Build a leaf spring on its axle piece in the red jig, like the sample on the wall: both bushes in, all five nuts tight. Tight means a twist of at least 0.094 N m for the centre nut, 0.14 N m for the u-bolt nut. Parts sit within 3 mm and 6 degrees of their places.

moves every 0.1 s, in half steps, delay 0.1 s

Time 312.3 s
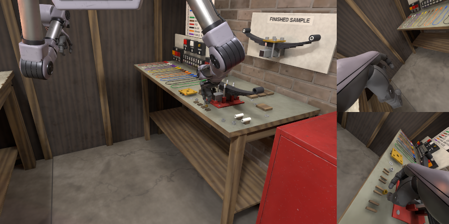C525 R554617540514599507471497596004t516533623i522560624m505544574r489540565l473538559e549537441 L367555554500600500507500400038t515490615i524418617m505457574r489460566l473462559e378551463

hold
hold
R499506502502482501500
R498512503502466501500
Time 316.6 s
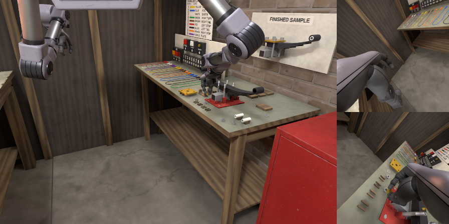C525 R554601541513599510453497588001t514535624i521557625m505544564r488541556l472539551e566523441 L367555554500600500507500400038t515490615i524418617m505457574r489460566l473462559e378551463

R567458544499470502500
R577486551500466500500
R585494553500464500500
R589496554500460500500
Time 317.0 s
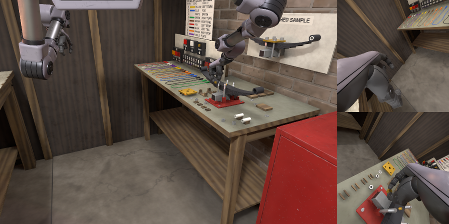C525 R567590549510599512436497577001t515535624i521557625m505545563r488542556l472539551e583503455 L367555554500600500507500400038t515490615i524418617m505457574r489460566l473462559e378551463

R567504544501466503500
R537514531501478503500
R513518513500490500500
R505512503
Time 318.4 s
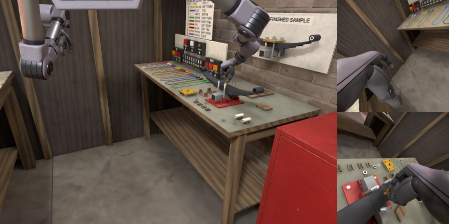C525 R582594559505599515419495559001t515535624i521557625m505545563r488542556l472540551e576515470 L367555554500600500507500400038t515490615i524418617m505457574r489460566l473462559e378551463

R500510500
R500512500
R500510500
R500508500
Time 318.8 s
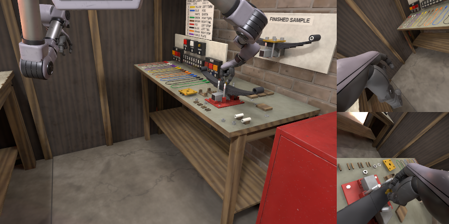C525 R582596559504599516419494559002t515534624i521557625m505545563r488542556l472539551e575516471 L367555554500600500507500400038t515490615i524418617m505457574r489460566l473462559e378551463

R500500500
hold
hold
hold
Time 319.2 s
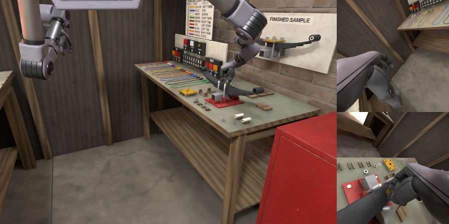C525 R582596559504599516419494559001t515534624i521557625m505545563r488542556l472539551e575516471 L367555554500600500507500400038t515490615i524418617m505457574r489460566l473462559e378551463

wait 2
R500502500500530500500t503513496i499489496r500501500l500501500
R500502500498558499500t504519493i499483493
R499502497500570500500t503520492i498482492
R498502499502572501500i499480492
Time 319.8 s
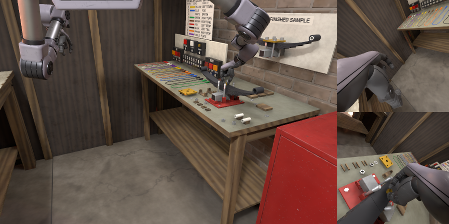C525 R582596559508599513437495577000t514535623i521557625m505545563r488543556l472540551e576515464 L367555554500600500507500400038t515490615i524418617m505457574r489460566l473462559e378551463

R498502499502570501500t504518493i498481492
R497500501503568499500t505517494i499482492
R498500499501570498500t506515495i499484493
R498502499501578498500t505514496i499486494
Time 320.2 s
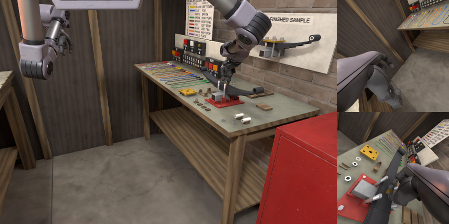C525 R582596559513599508481494598000t513536623i521556625m505545563r488543556l472540551e570522455 L367555554500600500507500400038t515490615i524418617m505457574r489460566l473462559e378551463

R498502499501588498500t505512496i499488495
R498502499501600498500t504511497i499489496
R498502499501614498500t504510497i499490496
R498502499499622497500
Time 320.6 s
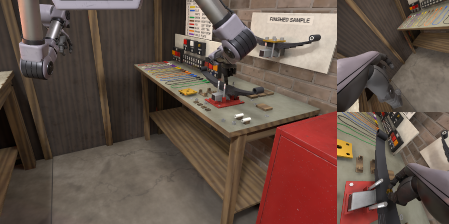C525 R582596558515599499544494590001t514535624i521557625m505545563r488543556l472540551e555536458 L367555554500600500507500400038t515490615i524418617m505457574r489460566l473462559e378551463

R498502499498628499500
R498500499498630499500i499488496
R497500501497626498500t504511496i499487495
R496502500497626498500t503512496
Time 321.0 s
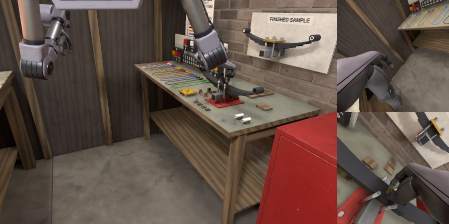C525 R582596558508599488597495522001t515535624i521557626m505545563r488543556l472540551e538544480 L367555554500600500507500400038t515490615i524418617m505457574r489460566l473462559e378551463

R496502500496626500500t503511496
R496500500496614500500t502507498i499492497
R496500500496570500500t501502500i500498500
R497502498497512501500t500499500i500501500
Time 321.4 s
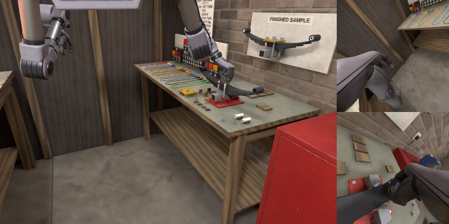C525 R582596558497599485583494444001t515535624i521558626m505545563r488543556l472540551e534537504 L367555554500600500507500400038t515490615i524418617m505457574r489460566l473462559e378551463

R498504496499446502500
R498504496500398500500t500499500i500500499
R499504494500376500500t500499500i500500499
R499500497500374500500t500496500i500503500
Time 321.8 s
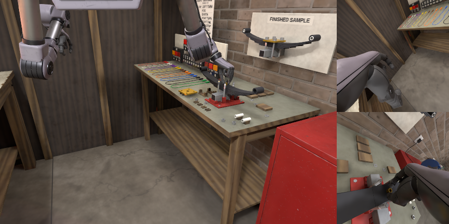C525 R582596558502599484596494474004t515534624i522560626m505545563r488543556l472540551e534542493 L367555554500600500507500400038t515490615i524418617m505457574r489460566l473462559e378551463

R501500498500374500500
R499500497502374501500t500498500i500502500
R500500500502374501500i500502500m500499502r500499502l500499502
R500500500502374501500i500501500m500499506r500499505l500499504
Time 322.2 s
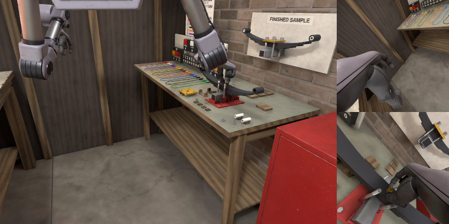C525 R582597558514599492573495568009t515530624i522563626m505545563r488543556l472540551e550539461 L367555554500600500507500400038t515490615i524418617m505457574r489460566l473462559e378551463

R500500500503386502500t500499500r500497507l500499504
R500498500502394504500m500500506r500498506l500499505
R502498501502408504500m500500505r500499504l500499504
R503498502502420501500m500500504r500500503l500499503
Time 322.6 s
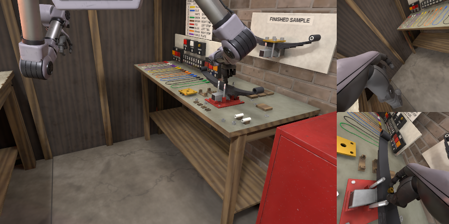C525 R582597558515599504503495600009t515530624i522564626m505543570r489540563l473539557e568525455 L367555554500600500507500400038t515490615i524418617m505457574r489460566l473462559e378551463

R504500500502430501500m500500503l500499502
R504500500499432502500i500498500m500500502
R504500500499430502500t500503501i499494500
R500500500499428502500
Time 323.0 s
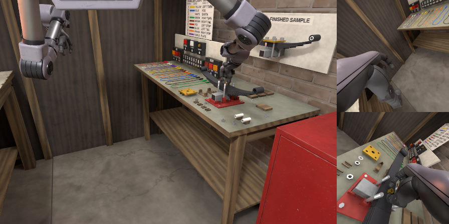C525 R582597558512599512454495588008t515530624i522563626m505543574r489540566l473538559e576516461 L367555554500600500507500400038t515490615i524418617m505457574r489460566l473462559e378551463

R498500499499428502500
R499500502501440503500
R499500502501466503500t501511496i499487495m500500498r500500499l500500499
Rt501514495i499485494m500500497r500500497l500500497
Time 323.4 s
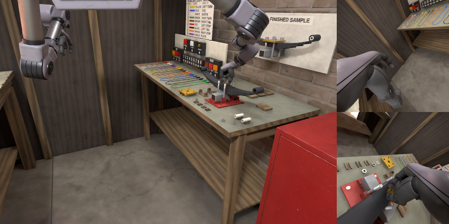C525 R582597559505599516421494560004t515532625i521558626m505543574r489540566l473538559e575516471 L367555554500600500507500400038t515490615i524418617m505457574r489460566l473462559e378551463

Rt501512496i499488495m500500497
R500500500499516502500t503514495i499487494m500500497r500500497
R500500500499544502500t503516494i499484493m500500497r500500497l500500498
R501500498498564499500m500500497l500500498
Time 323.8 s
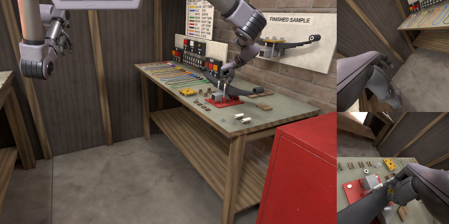C525 R582597559505599515424494565000t514534624i521556625m505543570r489540562l473538556e575516468 L367555554500600500507500400038t515490615i524418617m505457574r489460566l473462559e378551463

R499500497500572500500t504518494i499482492m500500497r500500497l500500498
R498498499503570499500t505518494i499481492m500500497r500501497l500501498
R500498500503570499500m500500497l500501498
R499498502501568498500t505516494i499482492m500500497r500501498l500501498
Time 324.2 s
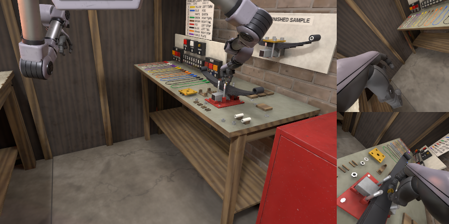C525 R582597558511599510463495593000t513535623i521556625m505544567r488541558l473538554e573519457 L367555554500600500507500400038t515490615i524418617m505457574r489460566l473462559e378551463

R500500500501574498500t505513496i499485494m500500497r500501498l500501498
R500500500501582498500t505511496i499487494m500501498
R499500497501594498500t504510497i499488495r500501499l500501499
R499502497501608498500t504509497i499489495m500501499r500501499l500501499
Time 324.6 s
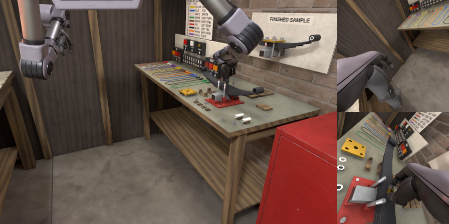C525 R582597558515599503518495598000t514535624i521557625m505544563r488542556l472539552e562531455 L367555554500600500507500400038t515490615i524418617m505457574r489460566l473462559e378551463

R500502500499616497500i499486495
R500502500498624499500t503511497i499484494
R499502497498628499500t503513496i499482493
R499502497497626498500i499483493
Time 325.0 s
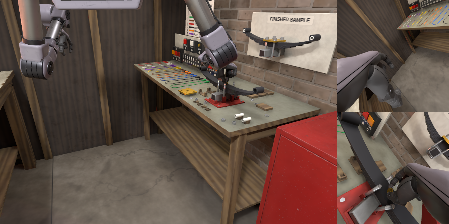C525 R582597558512599492584495554001t515535624i521557626m505545563r488543556l472540551e543543470 L367555554500600500507500400038t515490615i524418617m505457574r489460566l473462559e378551463

R497502498497628498500t503513496i499485494
R496502500496626500500t502511496i499487494
R496502500496628500500t502510497i499488495
R495502497496594500500t501504499i500495498
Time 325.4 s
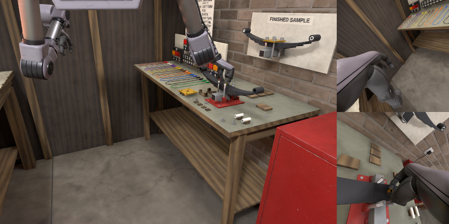C525 R582597558501599486595495468001t515535624i521557625m505545563r488543555l472540551e534540498 L367555554500600500507500400038t515490615i524418617m505457574r489460566l473462559e378551463

R495500497496544500500t501500500i500500501
R496502495497476501500t501499500i500501500
R497502498499418502500
R496504495497384501500t500499500i500500499
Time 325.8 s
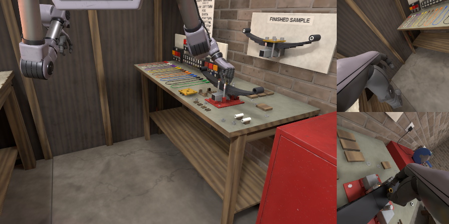C525 R582597558497599485585494448003t515534624i521559626m505545563r488543555l472540551e533538502 L367555554500600500507500400038t515490615i524418617m505457574r489460566l473462559e378551463

R497502498498372499500t500498500i500501500
R498502499500374500500t499495500i500503500
R499502497502374501500i500502499
R499504497502376501500t499495500
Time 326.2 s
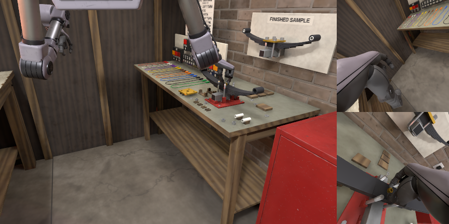C525 R582597558512599488592494540007t515531624i522561626m505545563r488543555l472540551e543543469 L367555554500600500507500400038t515490615i524418617m505457574r489460566l473462559e378551463

R499504497502374501500t500496500
R500502496500378500500
R503502495501390503500t500497501i500499501
R501502498501400503500
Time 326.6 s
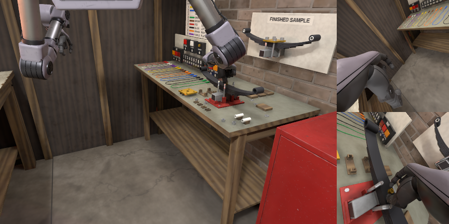C525 R582597558517599500530495595010t515529623i522563625m505545563r488543555l472540551e562531455 L367555554500600500507500400038t515490615i524418617m505457574r489460566l473462559e378551463

R504502498502414501500i500501500m500499512r500497511l501497509
R502504497502426501500t500502500i500498499
R504504498499428502500t499499501i500499500
R506504499499428502500t498501501i500496501
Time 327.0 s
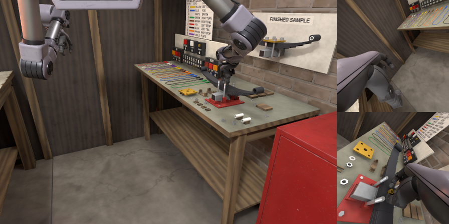C525 R582597558513599510470495595008t517530623i522562625m505543573r489540565l473537559e573519458 L367555554500600500507500400038t515490615i524418617m505457574r489460566l473462559e378551463

R503502499501428503500t499501501i500496500
R501502498501428503500t499503501
R501502498501432503500t500504500
R499500502501456503500t499500500i500497499
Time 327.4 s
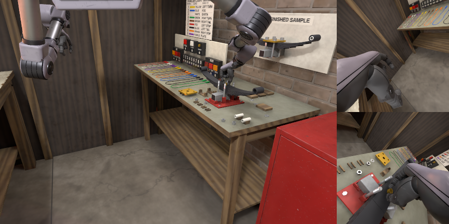C525 R582597559507599514428495569004t516532624i521559626m505544574r489540566l473537560e575516469 L367555554500600500507500400038t515490615i524418617m505457574r489460566l473462559e378551463

R499500502502480501500t500509496i499487495m500500498r500500498l500501498
R500502500500496500500t501520492i498478490m500500497r500500497l500500497
Rt502524490i498477489
Rt504525490i498476488m500500497r500500497l500500498
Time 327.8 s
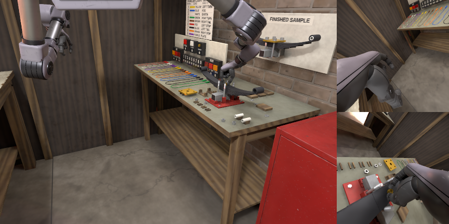C525 R582597559504599516419494559001t514534623i521555625m505544572r489540564l473538558e574517471 L367555554500600500507500400038t515490615i524418617m505457574r489460566l473462559e378551463

Rm500500497r500500497l500500498
Rm500500497l500500498
Rt506522491i498479489m500500497r500500497l500500498
R502500501500506500500t506519493i498482491m500500497l500500498
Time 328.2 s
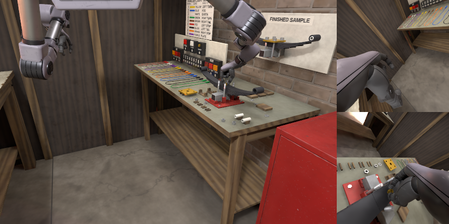C525 R582597559504599515420494559000t513535623i521555625m505544569r489540561l473537555e574517471 L367555554500600500507500400038t515490615i524418617m505457574r489460566l473462559e378551463

R502500501498532499500t506517494i499484492m500500497r500501497l500501498
R503502499498558499500t506515495i499485493m500500497l500501498
R501504498500570500500i499485494m500500497r500501498l500501498
R501502498503572499500i499484493r500501498
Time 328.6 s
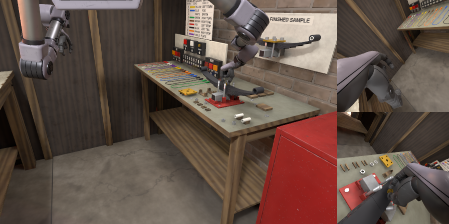C525 R582597559508599513439495579000t515535623i521556625m505544565r488541558l473538553e576516463 L367555554500600500507500400038t515490615i524418617m505457574r489460566l473462559e378551463

R498502499503570499500t504517494i499482492m500501498l500501499
R497502498501568498500t503515495i498482492r500501499
R497502498501570498500t503516494r500502499l500501499
R498502499501580498500t504516494l500501499
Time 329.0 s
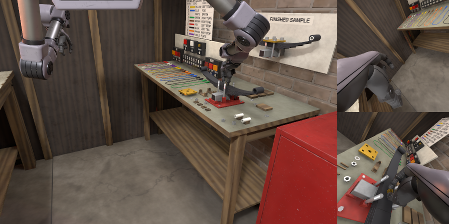C525 R582597559513599508483495598001t514535623i521556625m505545563r488542556l472539551e569523455 L367555554500600500507500400038t515490615i524418617m505457574r489460566l473462559e378551463

R498502499501592498500
R498502499500602500500
R499502497498616499500
R499502497498622499500
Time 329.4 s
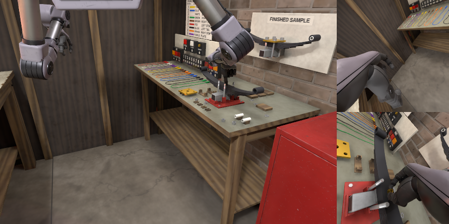C525 R582597558514599499548494588001t514535623i521556625m505545563r488543555l472540550e554537459 L367555554500600500507500400038t515490615i524418617m505457574r489460566l473462559e378551463

R498504499497628498500
R498502499497628498500
R497502498497628498500
R498502496496628500500
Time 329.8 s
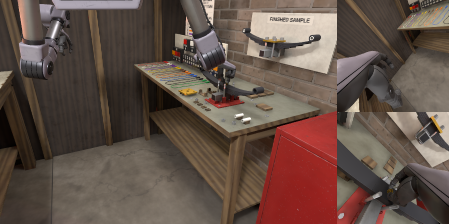C525 R582597558508599488598494519001t515535623i521556625m505545563r488543555l472540550e537544482 L367555554500600500507500400038t515490615i524418617m505457574r489460566l473462559e378551463

R497502498496628500500
R497502498496604500500t503509497i499490496
R494502498494560501500t500501500i500499500
R495502497496498502500t500499500i500501500
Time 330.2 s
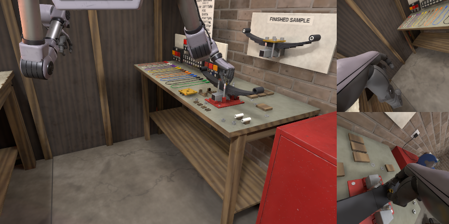C525 R582597558497599486582494443002t515534623i521556625m505545563r488543555l472540550e533537504 L367555554500600500507500400038t515490615i524418617m505457574r489460566l473462559e378551463

R497504498497434501500i500501500
R496504495500392500500t500499500
R496504495500374500500i500501500
R498502496500372500500t500497500i500502500
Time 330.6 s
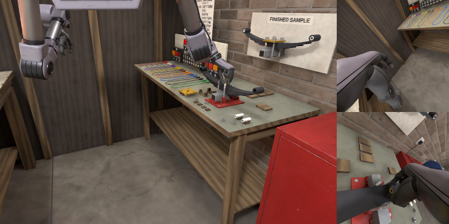C525 R582597558504599485599494489004t514533623i521559626m505545563r488543555l472540550e536544485 L367555554500600500507500400038t515490615i524418617m505457574r489460566l473462559e378551463

R498502499499374502500
R498502499499370502500t500497500i500501499
R498502499500370500500i500501499
R497500498502380501500
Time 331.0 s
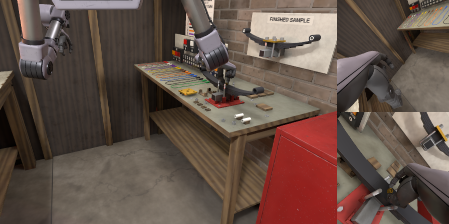C525 R583597558515599493570495571007t515530623i522560625m505545563r488543555l472540550e551539461 L367555554500600500507500400038t515490615i524418617m505457574r489460566l473462559e378551463

R499500497501388503500
R502500497501398503500i500500501
R503500499503412502500
R504500498502422501500t500497501i500503501m500499505r500498505l500498504
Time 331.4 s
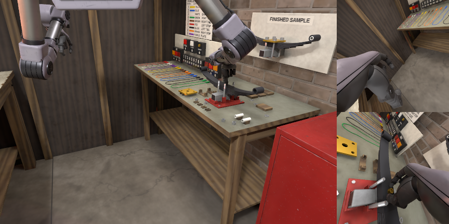C525 R582597558516599505502495600008t515530623i522561625m505545563r488543555l472540550e567525455 L367555554500600500507500400038t515490615i524418617m505457574r489460566l473462559e378551463

R503500499501428503500t500499501i500501500m500499512r501497511l501497509
R503502499499430502500t501507499i499492497m500499509r500497508l501498507
R501502498499430502500t502519494i499480492m500500503r500499502l500500502
R500500500499428502500t503529488i498471485m500500497r500500497l500500498
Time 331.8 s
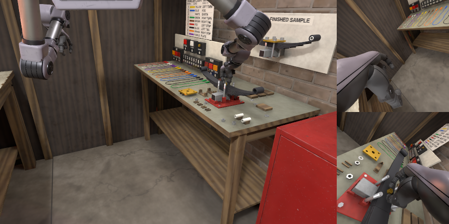C525 R583597559511599511453495588004t515532623i522559624m505544573r489540564l473537558e575516462 L367555554500600500507500400038t515490615i524418617m505457574r489460566l473462559e378551463

R500498500501428503500t504528488i498471485
R499496502501444503500t505527488m500500497r500500497l500500498
R499496502502470501500m500500497r500500497l500500498
Rt509527487m500500497l500500498
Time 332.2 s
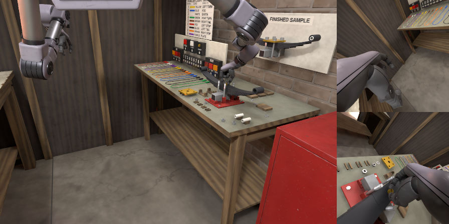C525 R582597559504599515421494561000t511536622i521555623m505544569r489540560l473538555e574517471 L367555554500600500507500400038t515490615i524418617m505457574r489460566l473462559e378551463

R502498501m500500497r500501497l500501498
R503498502500518500500t510520492i499482491m500500497l500501498
R502498501498546499500t509512496i499489495m500500497r500501497l500501498
R503500499498566499500t509508498i499492497m500500497r500501498l500501498
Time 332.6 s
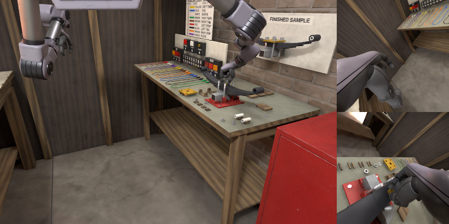C525 R582597559505599515422494562000t511536622i521555624m505544565r488541557l473538553e575517470 L367555554500600500507500400038t515490615i524418617m505457574r489460566l473462559e378551463

R501500498500570500500t508511497i499489495m500501498r500501499
R498500499502570501500t506514495i499484493r500502500l500501499
R498500499503570499500t504518493i499481491m500501500l500501499
R497500501503570499500t504522491i498477488
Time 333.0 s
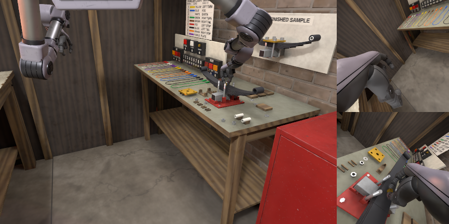C525 R583597559511599510466495594001t516535623i521557624m505544562r488543556l472539551e573519457 L367555554500600500507500400038t515490615i524418617m505457574r489460566l473462559e378551463

R497500501501574498500t505528487i498472484l500501500
R498502499501586498500
R498502499501596498500t507529486i498470483
R500502500499608497500i498471484
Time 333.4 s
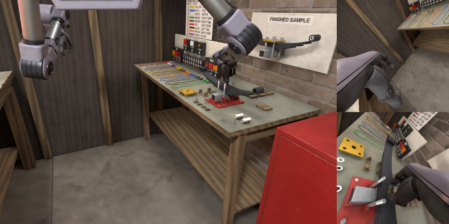C525 R582597558515599503521494598000t513536622i521556624m505545563r488543556l472540551e561531455 L367555554500600500507500400038t515490615i524418617m505457574r489460566l473462559e378551463

R501502498499620497500t509527488i498472485
R499500497498626499500t509526489i498474486
R499502497497628498500t509524490i498476487
R498502499497626498500t509522491i498477488
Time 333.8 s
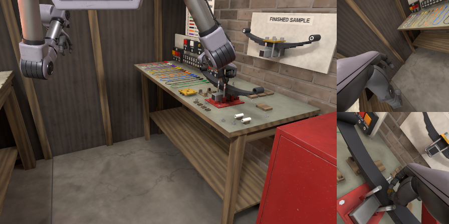C525 R582597558511599492586494550000t513536623i521556624m505545563r488543556l472541551e542544471 L367555554500600500507500400038t515490615i524418617m505457574r489460566l473462559e378551463

R497502498496628500500t508520492i498480490
R497502498496626500500t508518493i499481491
R497502498494624501500t506515495i499485493
R495500497496582500500t502506499i500494498
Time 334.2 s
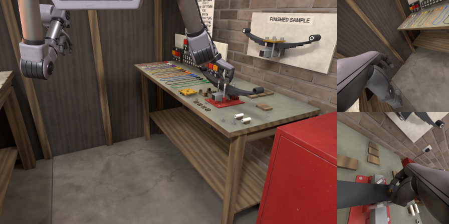C525 R582597558502599486596495473000t515535623i521556624m505545563r488543556l472541551e535542493 L367555554500600500507500400038t515490615i524418617m505457574r489460566l473462559e378551463

R495500497496532500500t499500500i500499500
R493502496497464501500i500501500
R494502498499410502500t499500499
R496504495497380501500t500499499i500500499
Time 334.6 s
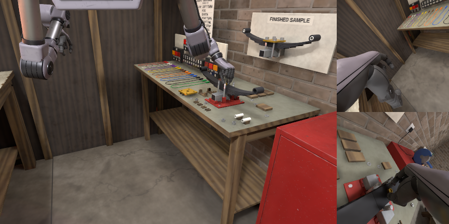C525 R582597558498599485586494450003t514534624i521558625m505545563r488543556l472541551e533538501 L367555554500600500507500400038t515490615i524418617m505457574r489460566l473462559e378551463

R498502496497372501500t500497499i500501499
R498502499500370500500t500497500
R498502499500370500500
R499500497500372500500
